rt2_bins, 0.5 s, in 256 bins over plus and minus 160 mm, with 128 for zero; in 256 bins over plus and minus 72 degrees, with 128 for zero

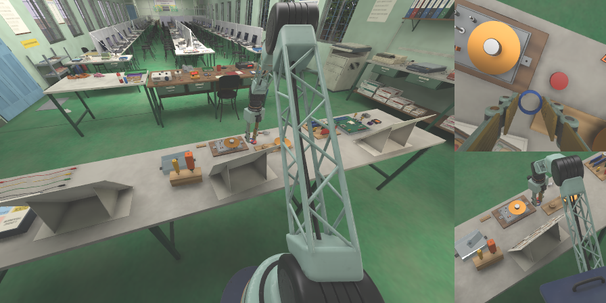R 876 -252 107, -1 -1 -100, 23 -97 0, 48. Camera 59 186 810, 70 -21 -68, -29 -96 0

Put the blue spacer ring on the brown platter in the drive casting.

0 174 204 126 128 128 130 198
